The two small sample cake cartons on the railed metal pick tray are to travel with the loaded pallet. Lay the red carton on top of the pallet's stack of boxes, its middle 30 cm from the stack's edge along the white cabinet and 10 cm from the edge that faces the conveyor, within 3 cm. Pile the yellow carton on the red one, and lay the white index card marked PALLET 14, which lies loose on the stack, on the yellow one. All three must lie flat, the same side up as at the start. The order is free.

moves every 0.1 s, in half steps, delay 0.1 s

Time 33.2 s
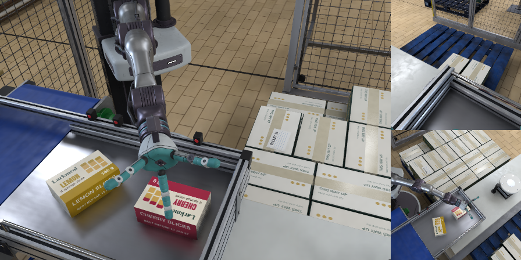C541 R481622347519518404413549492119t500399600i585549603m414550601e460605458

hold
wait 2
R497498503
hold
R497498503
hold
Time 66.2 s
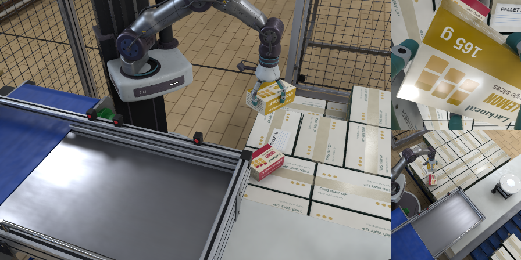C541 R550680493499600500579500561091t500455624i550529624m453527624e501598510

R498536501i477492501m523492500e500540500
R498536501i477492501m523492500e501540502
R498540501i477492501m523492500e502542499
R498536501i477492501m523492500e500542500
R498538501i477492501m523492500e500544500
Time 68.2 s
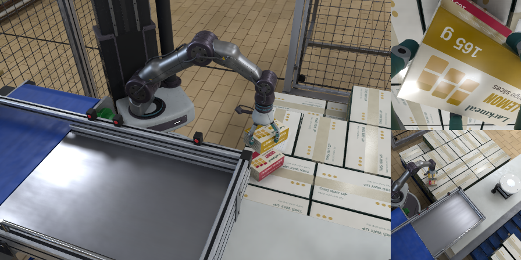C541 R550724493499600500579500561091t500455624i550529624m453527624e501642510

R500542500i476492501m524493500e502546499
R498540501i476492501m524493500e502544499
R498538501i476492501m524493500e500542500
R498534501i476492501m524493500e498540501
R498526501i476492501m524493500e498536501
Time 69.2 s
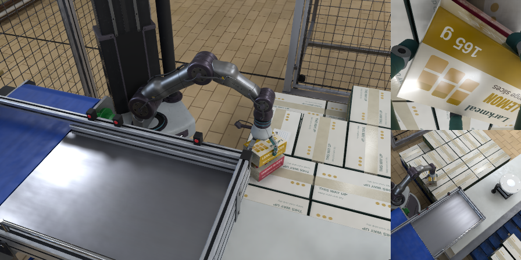C541 R550740492499600500579500561091t500454624i550529624m453527624e500659510

Ri476492501m524493500
Ri476492501m524493500
Ri476492501m524493500
R498502501i476492501m524493500
R498508501i476492501m524493500
R500510500i476492501m524493500
R500510500i476492501m524493500
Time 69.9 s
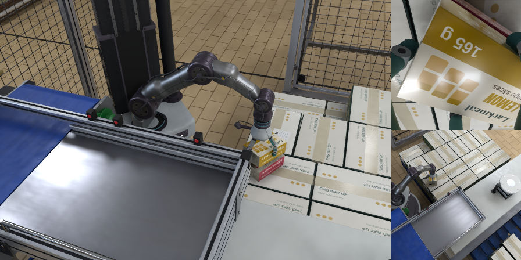C541 R550741493499600500579500561091t500454624i550529624m453527624e500660510

R498508501i476492501m524493500
R498508499i476492501m524493500
R498508499i476492501m524493500
R498510501i475492501m524493500
R498508501i475492501m524493500
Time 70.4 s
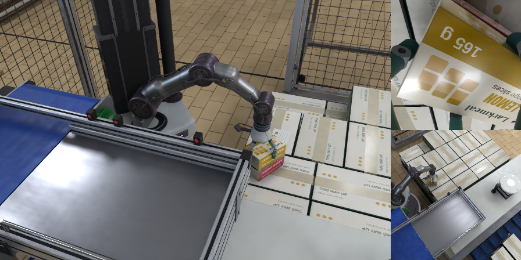C541 R550744492499600500579500561091t500454624i550529624m453527624e501661509

R500508500i475492501m524493500
R500510500i475492501m524493500
R498512501i475492501m524493500
R498494501i476492501m524493500
Ri476492501m524493500
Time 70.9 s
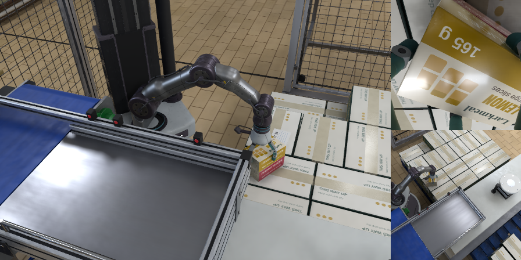C541 R550746492500600500579500561091t500455624i550529624m453527624e502662509

Ri476493500m525493499
Ri476493500m525493499
Ri476493500m525493499
Ri476493501m525493499
Rt500503500i488496502m512496501
Rt500499500i500500501m500500501
Rt500498500i502501500m498501500
Rt500496500i503502500m497502500
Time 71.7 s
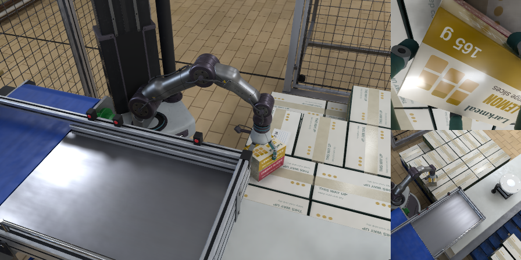C541 R550745493499600500579500561094t500454624i551530624m451528624e502661509

Rt500488501i508505499m491505500
Rt500480499i516509494m483510495
R498500501t500482498i511506496m489507497
Rt500486497i503502499m495503498
hold
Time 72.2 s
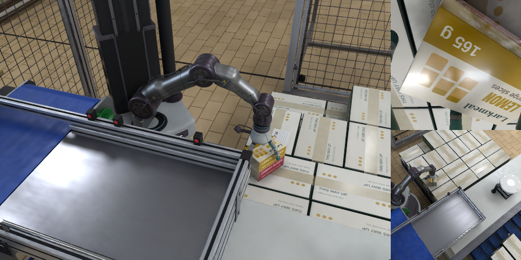C541 R550745493500600500579500561119t500434623i565537620m437536621e502661509

hold
Rt500499499
hold
hold
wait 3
R500472500
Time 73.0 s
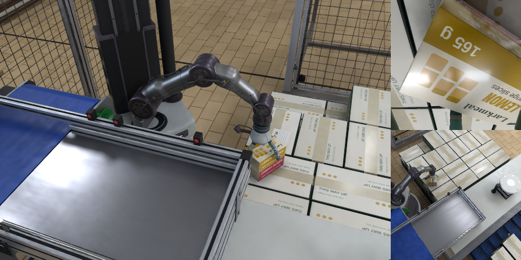C541 R550745493500600500579500561119t500429621i562536622m437536622e502661509

R501448502t500496498i503502498m497501498
R509452518500498500500
R519472534500494500500t500496497i504502497m497502497
R528490550500492500500t500494496i505503496m495503496
R531504560500492500500t500497498i503501498m497502498
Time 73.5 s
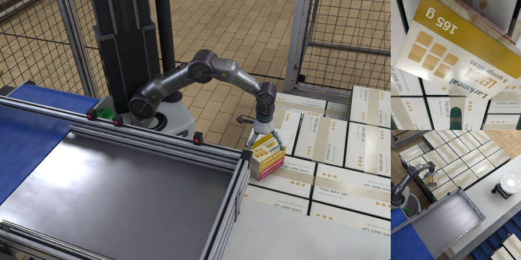C541 R553736497500600500578500563119t500424619i565538619m435537620e501659512

R531512568500490500500t500491494i508504494m492505494
R530512573500490500500t500497498i503502497m497502497
R529512577499490498500t500489491i511506491m489506491
R528512582499490498500t500498498i503502497m497502497
R525518586499490498500t500488491i513507489m487507489
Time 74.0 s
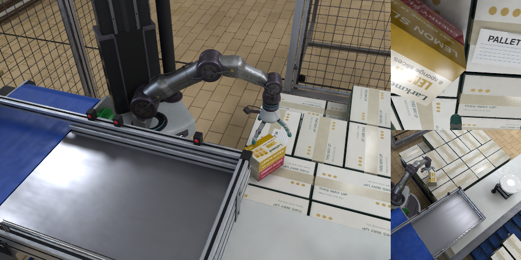C541 R561739516500600500572500569119t500414612i574543613m426543613e506664521

R521528587500490500500t500494496i506503496m494503496
R517546578500490500500t500487491i511507489m489507489
R513568563499492498500
R505586536t500494495
R501592512499498498500t500494494
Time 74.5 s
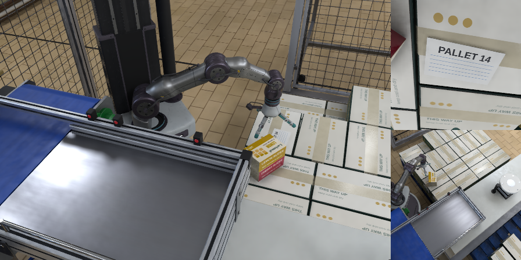C541 R567752536500600500566500575119t500404605i586550601m414550601e512674532

R498560501
R499520498
hold
hold
R498500501500500500500
hold
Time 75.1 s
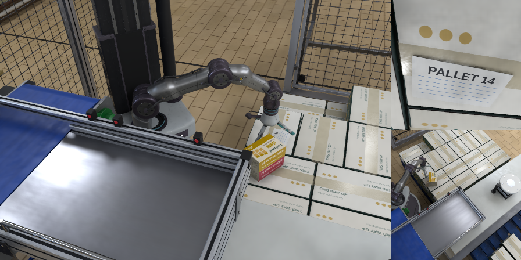C541 R567762537500600500566500575119t500399600i587550601m413550601e515681533

R498506494
R496518486500502500500
R496528485500504500500
R495532489
R496526493500502500500
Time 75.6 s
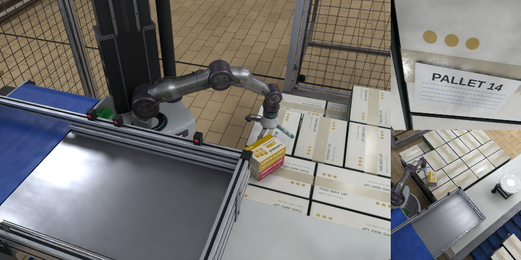C541 R566766535500600500567500574119t500399600i587550601m413550601e515682532

hold
hold
hold
R498502499
R499506498
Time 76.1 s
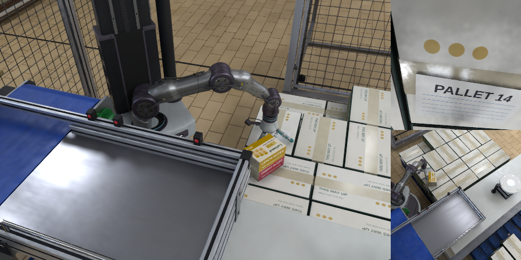C541 R566769534500600500567500574119t500399600i587550601m413550601e516684532

R499508498
R498510501
R498510501
R498510501
R499510498
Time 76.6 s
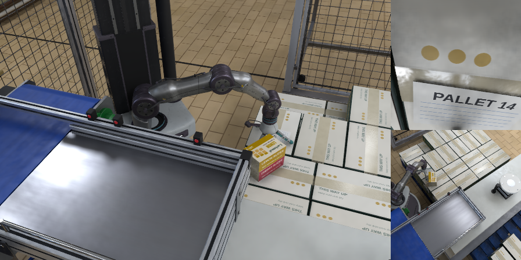C541 R566772534500600500567500574119t500399600i587550600m413550601e516686532

R498496499
Rm499501499
R500498500i501500499
R500500500
hold
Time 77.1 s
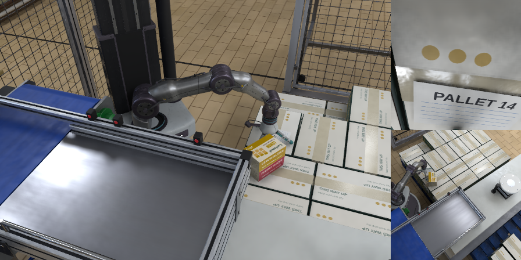C541 R566772534500600500567500574119t500399600i587550601m413550601e516686532

hold
R496500501i501501498
R492500502
R483500505500498500500
R471500508
R466500511500496500500
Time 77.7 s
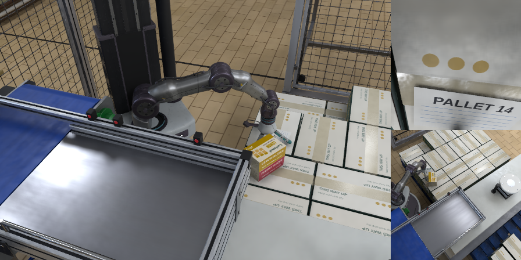C541 R564772535500600500567500574119t500399600i587550600m413550601e516684532

R464500512i502501497
R462500512500496500500
R462500512500496500500i501501498
R462500512500496500500
R464500512500496500500
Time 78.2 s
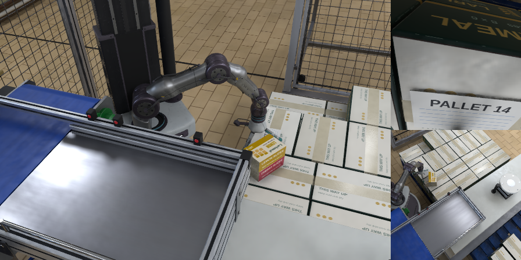C541 R554772538500600500564500577119t500399600i586550601m413550600e513676534

R477500506i502501498
hold
hold
hold
hold
R501482502500510500500i500500501m500500499
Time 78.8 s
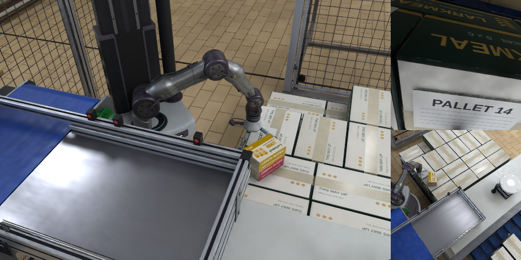C541 R550772539500600500563500577119t500399600i587550601m413550600e511673535

R505468503500524500500t500502503i497498504m503498504
R510472506500546500500t500505505i494497507m506497507
R514484507500564500500t500505505i495497506m505497506
R517492508500572500500t500504503i496498503m500500499
R517492510500572500500t500505503m503498502
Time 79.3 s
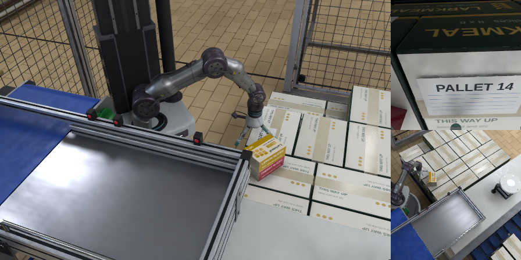C541 R552767540500600500584500554119t500403604i582547606m419547608e510671536

R517492510500572500500t500505502i499500500m503498501
R517492508502574499500t500510507i496498503m502499501
R517492508502574499500t500509507i495497503m502499500
R515492510502572499500t500509507i490494507m507496504
R515492510502572499500t500505504i496497503m508495506
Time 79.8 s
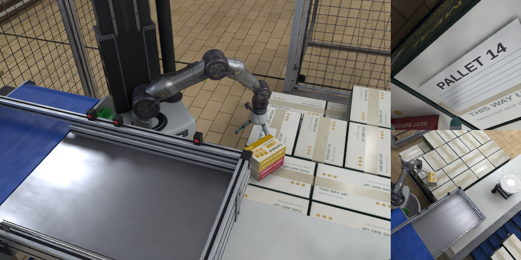C541 R557765543500600500599500490119t500413611i577544611m423544611e512674537

R517492510502574499500t500505504i492495507m509495507
R517492508502574499500t500504503i496498503m506497504
R517492508502572499500t500509506i491495506m506497504
R515492510502572499500t500504503i495497504m506497504
R515492510502574499500t500509505i491495505
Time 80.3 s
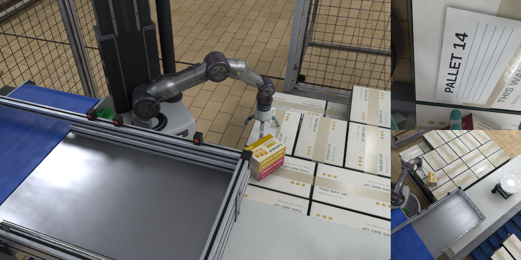C541 R562763545500600500571500430119t500422618i567539618m433538618e513677538

R515492510502574499500t500508504i497498503m504497503
R515492510502574499500t500508503i491495503m505497502
R517490510502572499500t500508502i497498502m505497502
R515492510502572499500t500507500i491495501m510494501
R515492510502574499500t500506500i496497500m505497501
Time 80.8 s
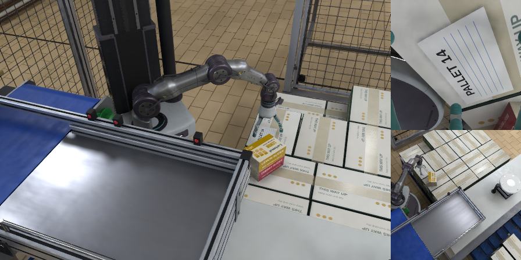C541 R566761548500600500512500401119t500434623i558533623m441534623e514681540

R515492510502568499500t500502500m504498500
R508494506500542500500t500501500i497499500m502499500
R501498502500516500500t500501500i498499500
Rt500501500i499500500m501500500
Rt500503501i494496501m506497501
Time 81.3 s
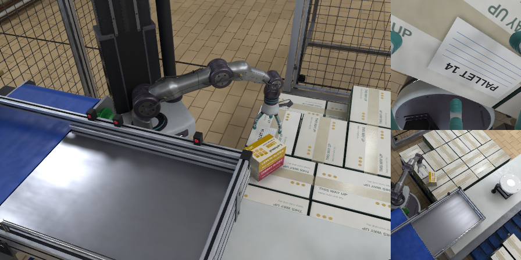C541 R569760550500600500466500406107t500439624i552530623m448530623e515685541

R499500498t500501500i500500499m499500500
R498504499t500503500i495497501m505497501
R496508499500502500500t500499499i502501499m499501499
R496508499t500499499
R496510499500502500500
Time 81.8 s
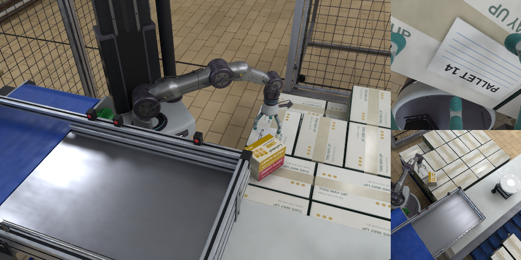C541 R569761550500600500466500406100t500442624i549528624m451528624e515685541

R496510499
R496510499
R498510499500502500500
R498510499
R498510499
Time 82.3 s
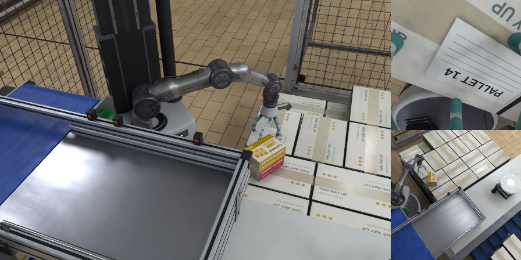C541 R569764550500600500464500407104t500441623i551529623m449529623e516686541

R498510501
R498510501
R499510498
R498498499
hold
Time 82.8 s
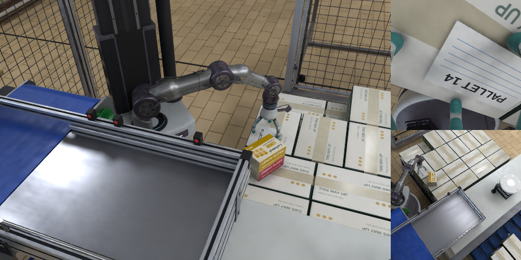C541 R568766550499600500464500407104t500441623i551529623m449530623e516688541

R500498500
hold
hold
hold
R498498499t500506500i495497500m505497500
Rt500513500i489493500m511494500
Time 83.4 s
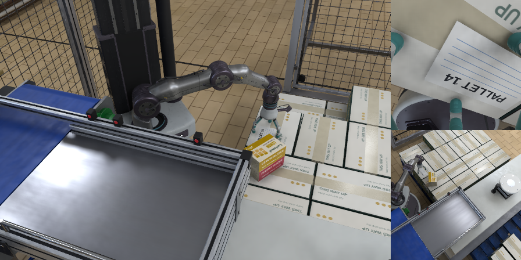C541 R569766550500600500464500407104t500441623i551529623m449530623e516688541

R498498499i489493500m511494500
R498498499t500508500i489493500m511494500
Rt500504500i495497500m505497500
Rt500503500i495497500m505497500
Rt500505500i499500500
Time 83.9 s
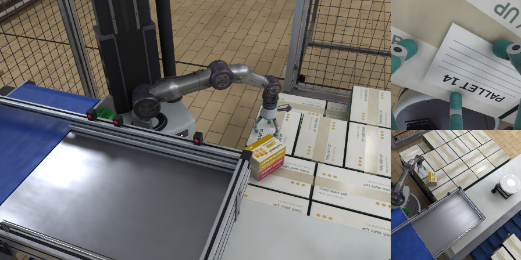C541 R568766550500600500464500407077t500454623i538522623m461523623e516687541

Rt500494500i498499500m502499500
hold
hold
hold
hold
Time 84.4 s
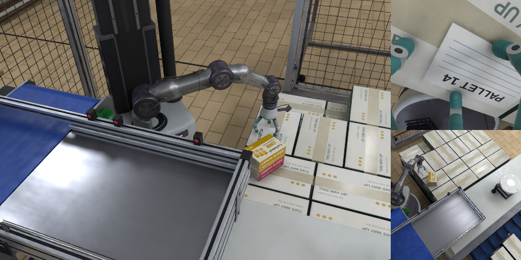C541 R568766550499600500464500407079t500450623i539522623m461522623e516687541

hold
R498500499
hold
hold
hold
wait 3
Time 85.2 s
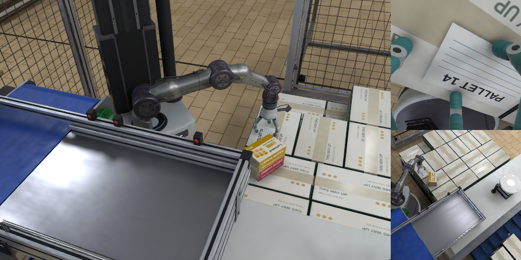C541 R568766550499600500464500407080t500449623i539522623m461522623e516687541

hold
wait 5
R499494498
R499486498
R498482499
R498480501
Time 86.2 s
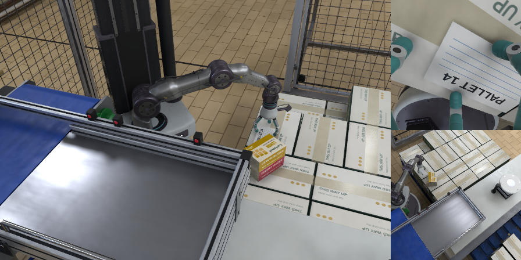C541 R568765550500600500464500407080t500449623i539522623m461522623e516686541

R500478500
R500476500
R498474499
R498470499
R498468499
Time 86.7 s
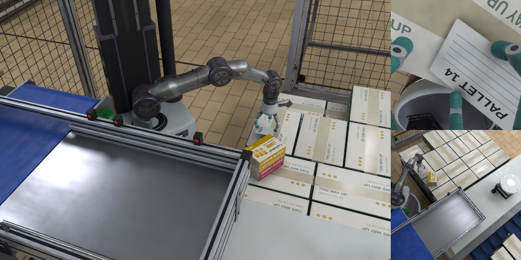C541 R568759550500600500464500407079t500449623i538522623m462522623e515683541

R498464499
R498460501
R498458501
R498452499
R499446498
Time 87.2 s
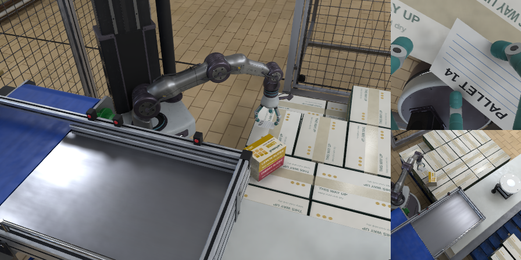C541 R568749550500600500464500407079t500449623i538522623m462522623e513678541

R499442498
R498436499
R498432492500502500500
R499434480500506500500
R501456450500516500500
